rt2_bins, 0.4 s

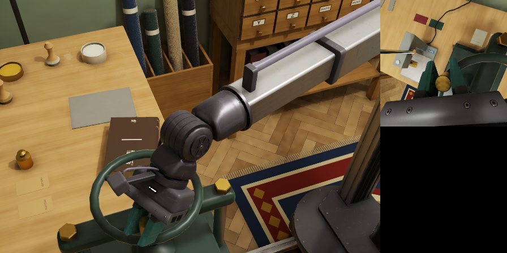R 905 297 366, 57 33 -75, 50 -87 -1, 22. Base. Camera 957 673 1024, -24 -64 -73, -94 35 0

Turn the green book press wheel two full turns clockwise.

0 168 89 128 128 128 128 203 128 128 128
